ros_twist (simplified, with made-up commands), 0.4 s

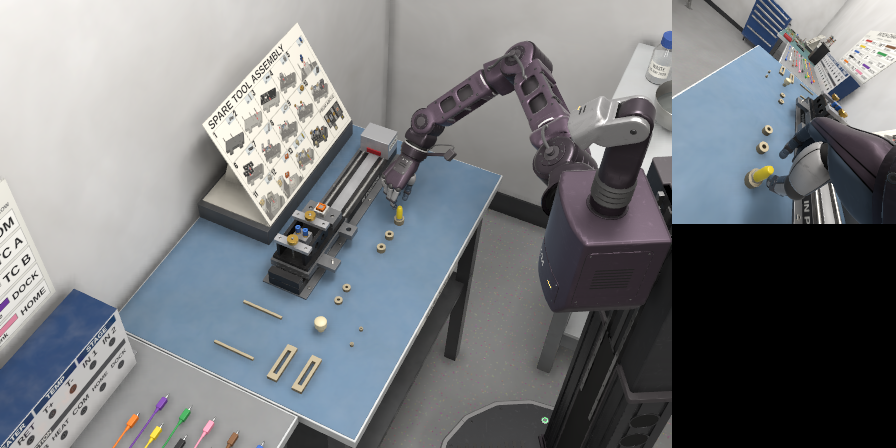R 338 -426 926, 3 3 -100, 71 70 4, 15, tips 12 20 104, 12 58 106, 5 37 62, -8 34 55, -18 33 50. Base. Camera 531 916 2391, -2 -66 -75, -100 5 -2

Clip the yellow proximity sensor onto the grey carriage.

twist: {linear: {x: 0.002, y: 0.001, z: -0.065}, angular: {x: 0.00, y: 0.00, z: 0.00}}
gripper: {position: 0.015}
thumb: {thumb_x: 0.000, thumb_y: 0.000, thumb_z: 0.000}
index: {index_x: 0.000, index_y: 0.000, index_z: 0.000}
middle: {middle_x: 0.000, middle_y: 0.000, middle_z: 0.000}
ring: {ring_x: 0.000, ring_y: 0.000, ring_z: 0.000}
little: {little_x: 0.000, little_y: 0.000, little_z: 0.000}
cmd_vel: {linear: {x: 0.000, y: 0.000}, angular: {z: 0.000}}
